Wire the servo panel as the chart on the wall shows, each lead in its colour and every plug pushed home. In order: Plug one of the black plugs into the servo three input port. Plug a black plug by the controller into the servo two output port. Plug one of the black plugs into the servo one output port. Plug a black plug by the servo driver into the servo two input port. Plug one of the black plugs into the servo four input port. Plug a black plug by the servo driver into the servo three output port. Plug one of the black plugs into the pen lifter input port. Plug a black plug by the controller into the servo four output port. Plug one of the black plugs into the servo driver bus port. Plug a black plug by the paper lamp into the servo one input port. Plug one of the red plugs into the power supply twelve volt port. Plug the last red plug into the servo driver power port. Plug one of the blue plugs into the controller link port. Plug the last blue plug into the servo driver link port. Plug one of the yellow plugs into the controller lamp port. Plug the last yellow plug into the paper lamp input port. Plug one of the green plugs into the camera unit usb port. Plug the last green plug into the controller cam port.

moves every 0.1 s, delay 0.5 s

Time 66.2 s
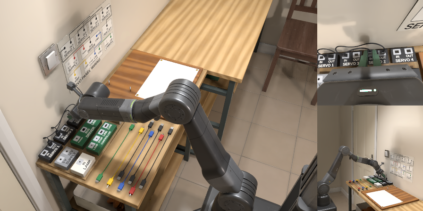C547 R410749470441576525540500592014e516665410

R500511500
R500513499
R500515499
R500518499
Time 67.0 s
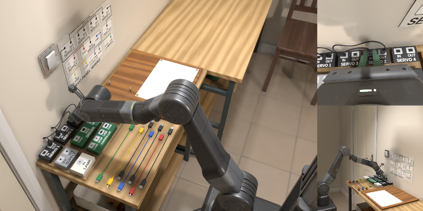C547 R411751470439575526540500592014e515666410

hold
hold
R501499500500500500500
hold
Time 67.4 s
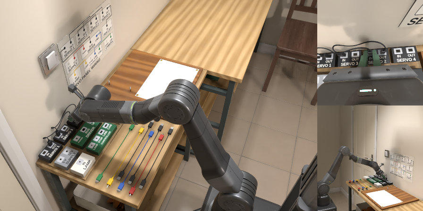C547 R411751470440576526540500592014e515666410

hold
hold
R501499500500500500510
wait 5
R503497498499500500500
R508490495497501499500
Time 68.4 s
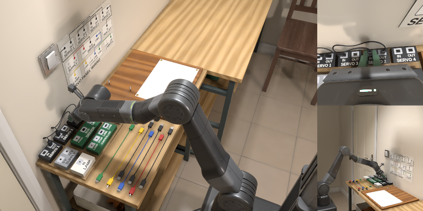C547 R411751470440576526540500592014e515666410

R515481493494503499500
R523471490491504500500
R527468488488506500500
R527471486485507499500
R524479485484508499500
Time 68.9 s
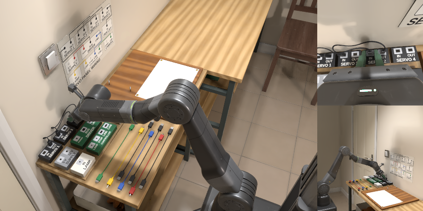C547 R411751470440576525540501592024e517664409

R522488484483508498500
R521495482483508498500
R519500481483509498500
R519501481484509497497
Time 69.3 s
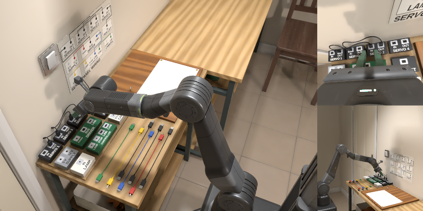C547 R419740466442579519545512588024e526659407

R519503481484509497500
R519503480484509497500
R519504479484509496500
R518504480484508496500
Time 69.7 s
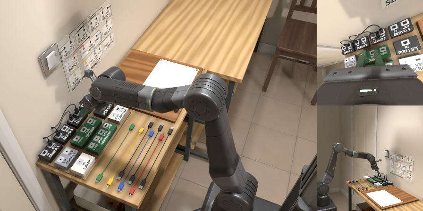C547 R429735459445583506556531577024e534656405

R518504480484508495500
R518504480484509495500
R518504481485509495500
R519504481485509494500
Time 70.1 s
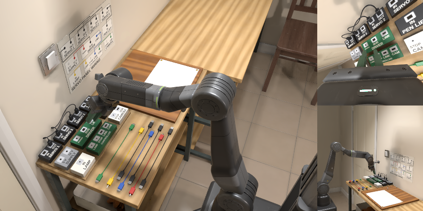C547 R437736451448585494567545559021e539654403

R518504481485508494500
R517505481485508493500
R517504481485508493500
R518504481485509493500
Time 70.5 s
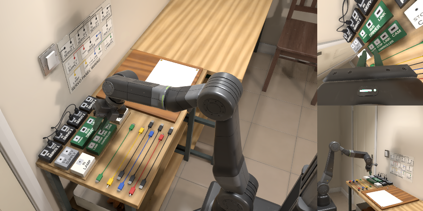C547 R444738442452585480577552538021e542653402

R518504481485509492500
R517504481485508492500
R516505482486507491500
R516506483486507491500
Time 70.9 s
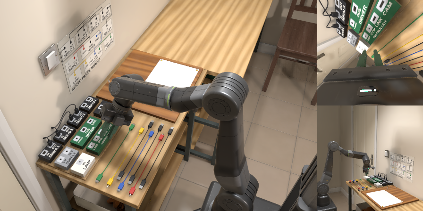C547 R452740433456583465586550512021e546652402

R514507483486508491500
R513509483486508490500
R512511484486507490500
R510513486486507490500
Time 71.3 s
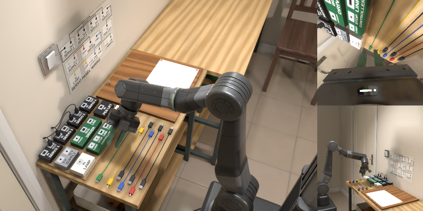C547 R460742425460579453591541491021e548651401

R507515487487506490500
R505516489489505491500
R502515492491504493500
R501510495494503495500
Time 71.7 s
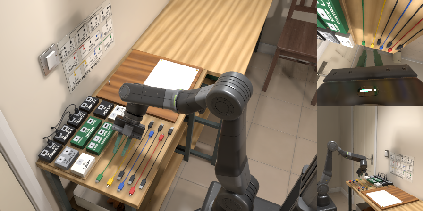C547 R465746418465573441593523473021e546652403

R501505498
hold
R500500500500500500500
hold
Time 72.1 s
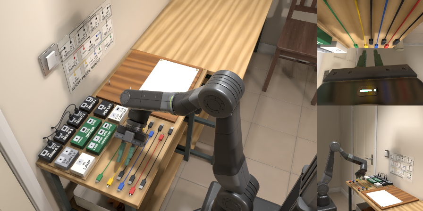C547 R468752413468567432593507463021e542653406

R500502498
R499509495
R497515493
R497516492
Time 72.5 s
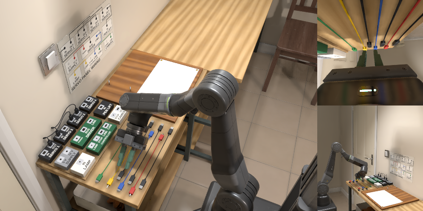C547 R468755412470564430592500461021e539654408

R498513494
R500506497
hold
hold
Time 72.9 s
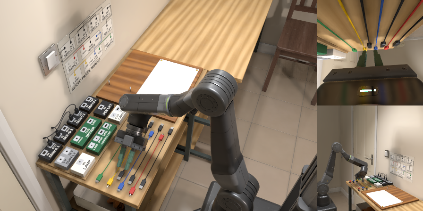C547 R468756411470564430592500460021e538655408

R501500500500500500479
hold
hold
hold
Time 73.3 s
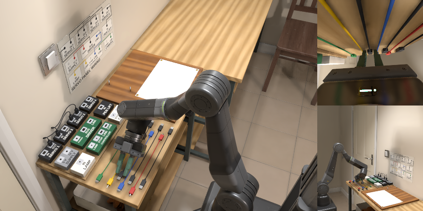C547 R466762409470564430592500461021e535656409

hold
hold
hold
hold
R500489500501500500500
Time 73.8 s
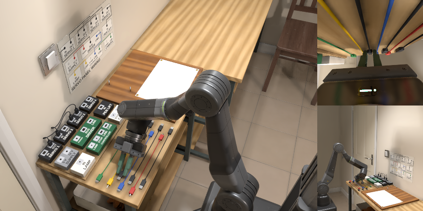C547 R466762409470564430592500461014e535656409

R501478500502500501500
R502466502506498504500
R502459504509496506500
R502457505512495507500
R502459507514494508500
R505462511515493508500
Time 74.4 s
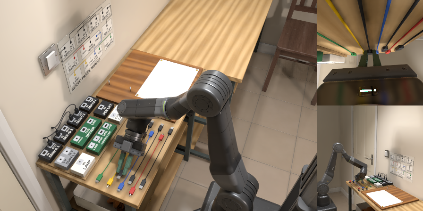C547 R466759409470565430592500461014e536656408

R508463517515493508500
R512464523515493507500
R514465529515493506500
R517468533514492506500
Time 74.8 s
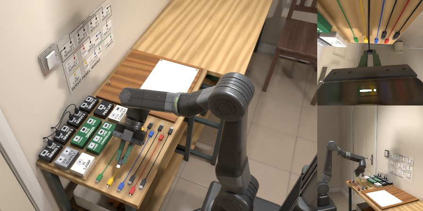C547 R467742411467572439593514467014e548651400

R519470536513493505500
R520471538513493504500
R519473538513493504500
R513475536513493504500
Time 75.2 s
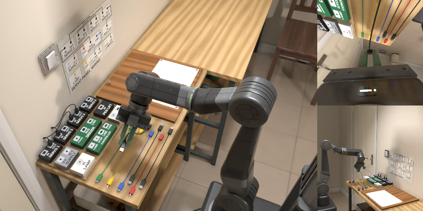C547 R472724421464581454593532484014e563648393

R507476532514492504500
R496480523516492504500
R486483513516492504500
R477487505516491503500
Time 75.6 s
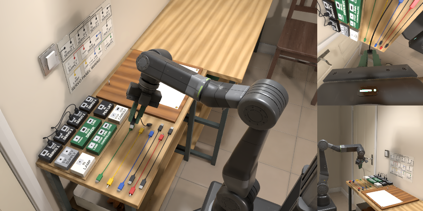C547 R479713435463586465592539499014e566648391

R470490500516491503500
R464492495516492503500
R461494490516492503500
R458495487516491502500
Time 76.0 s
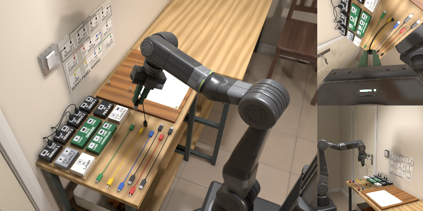C547 R479703448461590482588543521014e567648391

R455496484516491501500
R454498483515492501500
R454498482514492501500
R456499481513493501500
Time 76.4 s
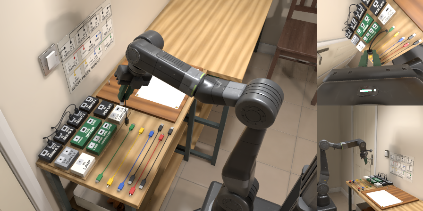C547 R467700447460591496583538540014e564648392

R459500482512494500500
R467500485510495500500
R476500489507496500500
R488499494
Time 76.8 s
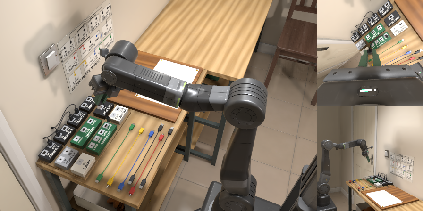C547 R445698439458590514576526560014e553649393

hold
R501499500
hold
hold
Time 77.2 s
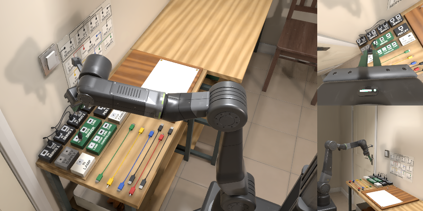C547 R430698433457587524571516569014e543652392

hold
hold
hold
hold
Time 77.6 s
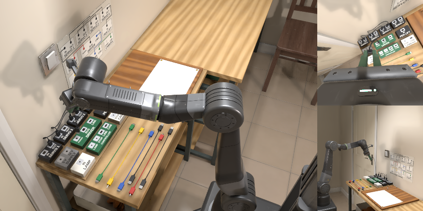C547 R429698432457587524571516569014e542652392

hold
hold
hold
hold
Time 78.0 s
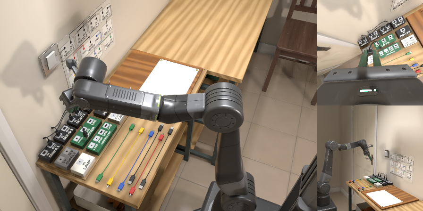C547 R429698432457587524571516569014e542652392

hold
hold
hold
R501499500
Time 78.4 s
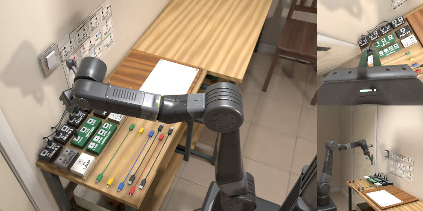C547 R429698432457587524571516569014e542652392

hold
hold
hold
hold
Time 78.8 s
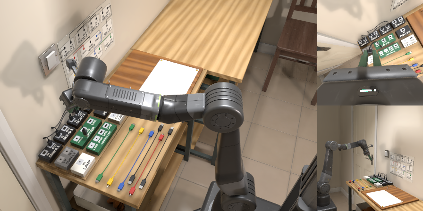C547 R429698432457587524571516569014e542652392

hold
hold
hold
hold
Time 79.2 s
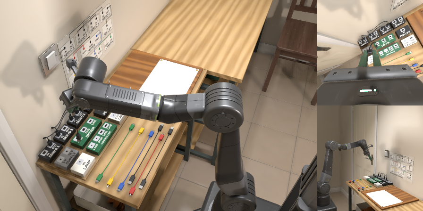C547 R429698432457587524571516569014e542652392

hold
hold
hold
hold
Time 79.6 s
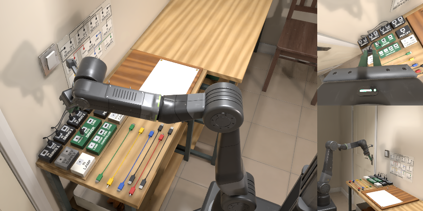C547 R429698432457587524571516569014e542652392

hold
hold
hold
hold
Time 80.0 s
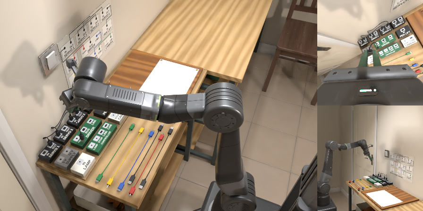C547 R429698432457587524571516569014e542652392

hold
hold
hold
hold
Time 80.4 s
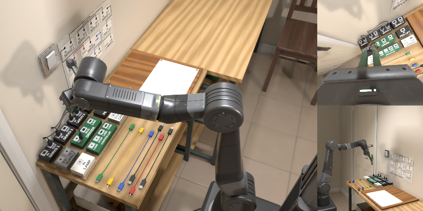C547 R429698432457587524571516569014e542652392

hold
hold
R501508505502498501500
R501517511503496501500
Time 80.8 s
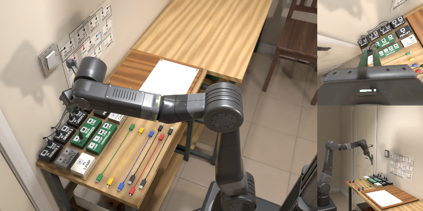C547 R429698432457587524571516569014e542652392

R501522523503494501500
R500522534503494501500
R499520541504494502500
R498517544504494502500
